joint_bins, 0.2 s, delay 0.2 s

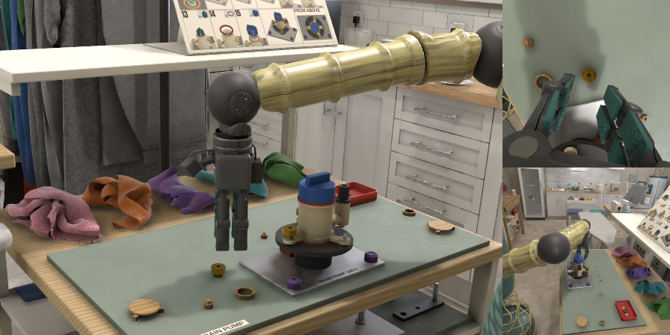R joints 127 35 64 107 -62 -80 13, 684 -92 89, -1 0 -100, 75 -66 0, 43. Torso joints 406. Camera -42 660 533, 64 -71 -30, -73 -68 3

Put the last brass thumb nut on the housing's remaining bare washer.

127 128 127 129 127 129 128 90 128
